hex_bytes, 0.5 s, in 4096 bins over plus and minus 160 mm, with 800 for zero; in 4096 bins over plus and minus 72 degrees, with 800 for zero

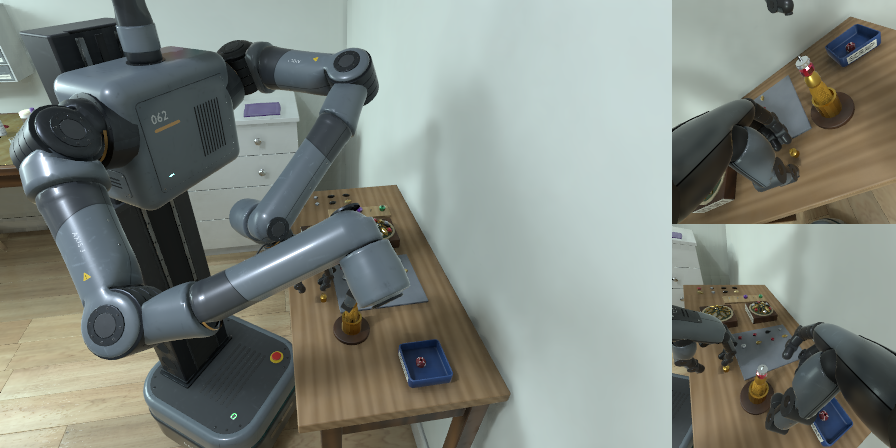R 45 518 494, -30 92 24, 62 0 78, 31, tips 17 14 110, 27 79 110, 6 44 75, -13 40 66. L -56 615 606, 0 100 0, -96 0 -30, 29, tips 17 -24 124, 26 -69 124, 6 -70 124, -13 -40 66. Base. Camera 1441, 0 59 81, 100 0 0

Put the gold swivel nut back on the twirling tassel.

6297289426A9B299A8ACE8008008008008008008008008008008008007AD7488258008045B1B12800800800800800800800800800800800800800800800
